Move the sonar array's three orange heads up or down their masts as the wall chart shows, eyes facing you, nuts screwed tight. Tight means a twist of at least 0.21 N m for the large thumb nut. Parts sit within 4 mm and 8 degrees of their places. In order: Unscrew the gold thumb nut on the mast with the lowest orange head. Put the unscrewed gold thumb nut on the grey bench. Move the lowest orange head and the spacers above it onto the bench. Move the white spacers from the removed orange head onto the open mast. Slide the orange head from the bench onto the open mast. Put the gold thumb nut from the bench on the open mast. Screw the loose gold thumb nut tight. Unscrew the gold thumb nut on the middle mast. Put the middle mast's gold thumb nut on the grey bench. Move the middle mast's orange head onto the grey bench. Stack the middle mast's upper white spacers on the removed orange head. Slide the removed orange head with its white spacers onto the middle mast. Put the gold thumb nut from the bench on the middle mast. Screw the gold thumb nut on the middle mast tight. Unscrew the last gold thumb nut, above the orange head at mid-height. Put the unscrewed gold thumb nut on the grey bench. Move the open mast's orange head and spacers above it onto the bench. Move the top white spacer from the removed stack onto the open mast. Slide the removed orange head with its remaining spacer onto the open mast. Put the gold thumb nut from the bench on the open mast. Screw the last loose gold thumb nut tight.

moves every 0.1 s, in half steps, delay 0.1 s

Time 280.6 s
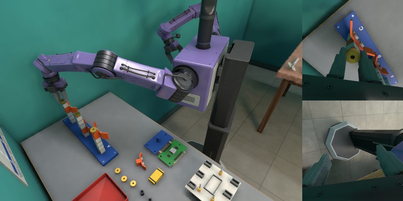C540 R540645520543587477567452444094e589575568 L377647430500600499600500501027e454581400

L498500498500632500500
L498500498500636500500
L498500500500636500500
L498500500500636500500e494516482
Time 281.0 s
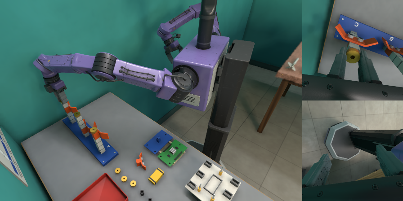C540 R540645520543587477567452444094e589575568 L377647430500600500577500436027e454582398

L498500500500636500500
L498500500500636500500
L498500500500636500500
L498500500500636500500
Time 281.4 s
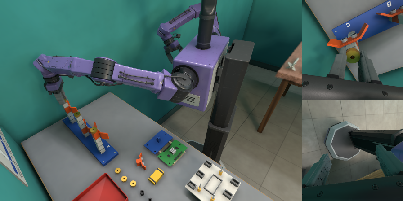C540 R540645520543587477567452444094e589575568 L377647430500600500506500400027e453584395

L498500500500636500500e495518488
L498500500500636500500
L498500500498636500500
L498500500498636500500
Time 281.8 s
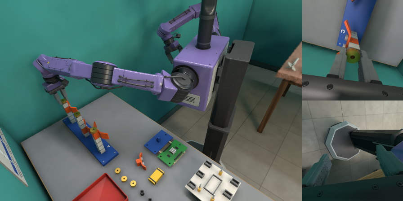C540 R540645520543587477567452444094e589575568 L377647430500600500431500427027e452587394

L498500500500636500500
L498500500500636500500e495518492
L498500500500636500500
L498500500500636500500
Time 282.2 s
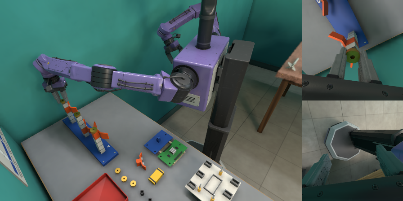C540 R540645520543587477567452444094e589575568 L377647430500600500400500500027e451589392

L498500500500636500500
L498500500500638500500
L498500500500638500500e499518492
L498500500500636500500
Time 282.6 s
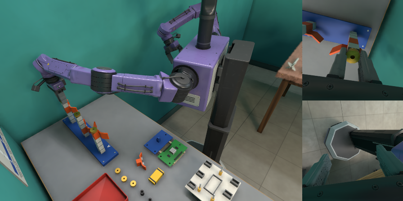C540 R540645520543587477567452444094e589575568 L377647430500600500432500573027e451592391

L498500500500636500500
L498500500500636500500
L498500500500628500500
L498500500500590500500
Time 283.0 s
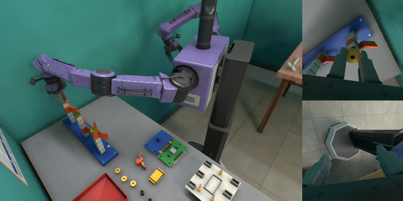C540 R540645520543587477567452444094e589575568 L377647430500600500508500600027e450594391

L498500500500546500500
hold
hold
hold
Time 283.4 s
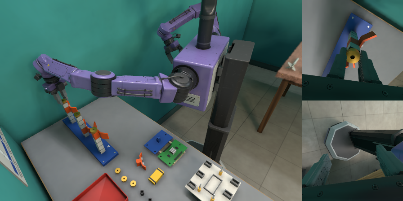C540 R540645520543587477567452444094e589575568 L377647430500600500546500589027e450595391

L500500500
hold
hold
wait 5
L500500500500456500511
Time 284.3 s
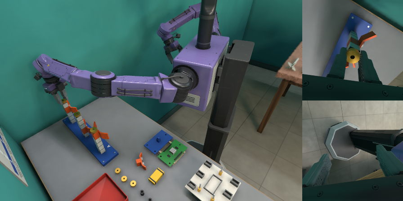C540 R540645520543587477567452444094e589575568 L377647430500600500546500589027e450595390

L498500500500410500500
L498500500500374500500
L500498500500366500500
L500498500500364500500e502490504
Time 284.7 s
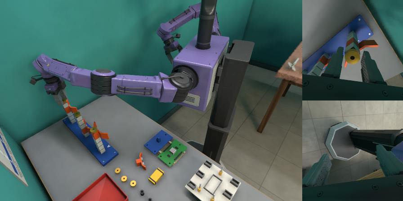C540 R540645520543587477567452444094e589575568 L376647430500600500496500600038e451593391

L500498500500364500500
L500500500500364500500
L500500500500366500500
L500500500500366500500
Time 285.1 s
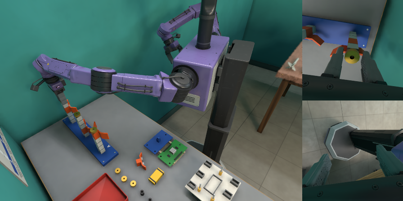C540 R540645520543587477567452444094e589575568 L376647430500600500424500565038e451591392

L502500500500366500500
L502498500500364500500e503486506
L500498500500364500500
L500500500500364500500
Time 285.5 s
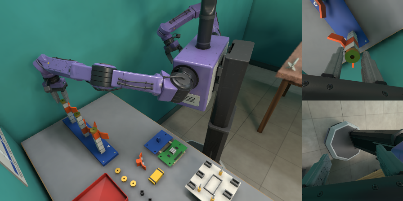C540 R540645520543587477567452444094e589575568 L377647430500600500401500489038e452588393

L500500500500366500500
L502500500500366500500e501490508
L500498500500366500500
L500500500500364500500
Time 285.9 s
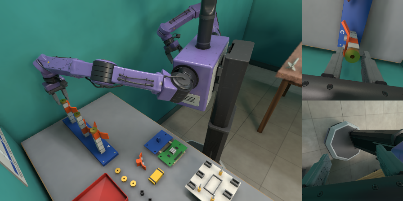C540 R540645520543587477567452444094e589575568 L376647430500600500440500420038e452586395

L500500500500364500500
L500500500500364500500
L500498500500366500500
L500498500500366500500e505492510
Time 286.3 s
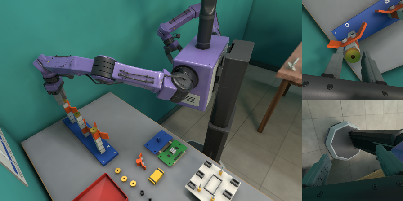C540 R540645520543587477567452444094e589575568 L376647430500600500518500402038e453584397

L500498500500366500500
L500500500500364502500
L500500498500364502500
L500500500500364502500
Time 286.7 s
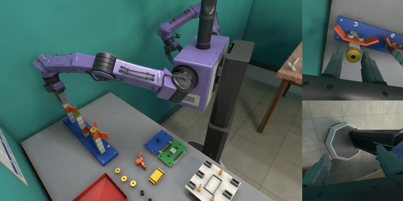C540 R540645520543587477567452444094e589575568 L376647430500600500584500446038e454582400

L500500500500380500462
L500500500500456500500
L500500500500544500500e497506488
L498500500500610500500
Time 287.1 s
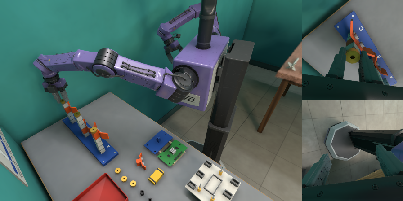C540 R540645520543587477567452444094e589575568 L377647430500600499600500498029e455580402

L498500500502632500500
L498500500502636500500
L498500500500636500500
L498500500500638500500
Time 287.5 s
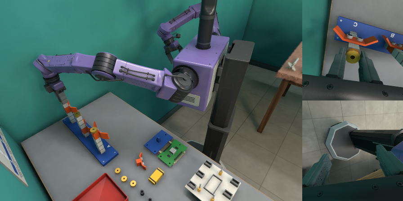C540 R540645520543587477567452444094e589575568 L377647430500600500571500429029e454582399

L498500500500638500500
L498500500500638500500e494516482
L498500500500636500500
L498500500500636500500
